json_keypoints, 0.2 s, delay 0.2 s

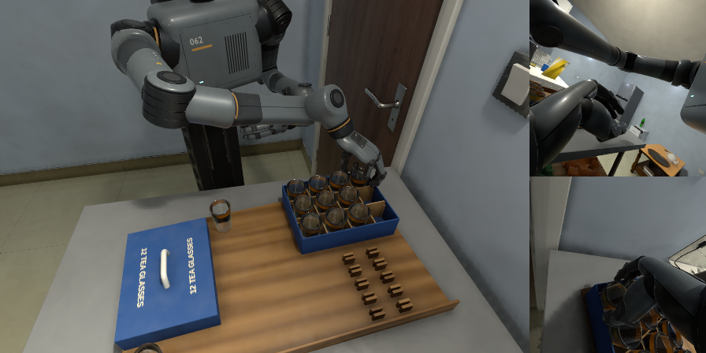R 551 161 88, 1 1 -100, 91 41 1, 62, tips 17 8 123, 27 86 125, 6 86 124, -13 40 65. L 245 -10 149, -42 -89 -15, -76 44 -47, 15, tips 17 -31 123, 25 -63 124, 6 -63 124, -14 -63 121. Camera 916 -343 627, -64 37 -68, 54 84 -5
{"right": {"points": [549.8, 159.7, 207.8, 514.2, 143.8, 87.2, 588.3, 177.6, 88.4], "thumb": [17.0, 7.9, 123.4], "index": [27.1, 86.1, 124.7], "middle": [5.6, 85.6, 124.4], "ring": [-13.1, 40.1, 65.0]}, "left": {"points": [295.5, 96.8, 166.6, 231.1, -2.6, 140.3, 258.1, -18.2, 156.8], "thumb": [16.6, -31.2, 123.4], "index": [24.9, -62.7, 124.4], "middle": [5.6, -63.1, 124.3], "ring": [-14.0, -63.4, 121.2]}}

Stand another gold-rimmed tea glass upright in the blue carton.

{"right": {"points": [552.4, 146.2, 236.1, 516.8, 130.3, 115.6, 591.1, 164.2, 116.8], "thumb": [17.1, 7.6, 123.4], "index": [27.5, 86.4, 124.7], "ring": [-13.2, 40.2, 66.6]}, "left": {"points": [295.6, 96.7, 166.6, 231.0, -2.6, 140.2, 258.3, -18.3, 156.9], "thumb": [16.5, -30.6, 123.4], "index": [24.8, -62.9, 124.4], "middle": [5.6, -63.2, 124.3], "ring": [-14.6, -63.3, 121.2]}}
